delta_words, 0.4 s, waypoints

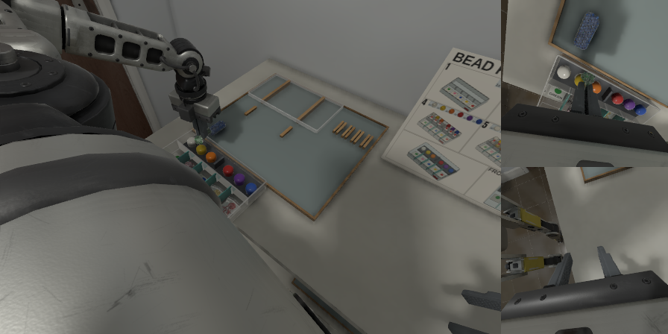R 309 398 39, -35 86 36, 71 0 71, 48. L -131 461 467, 1 100 1, 89 0 -45, 3. Base. Head 50 53. Camera 1341, 0 80 61, 100 0 0

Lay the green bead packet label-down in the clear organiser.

R right 0 L left 76 down 4 near 32 cw 13 open 1 B500500500
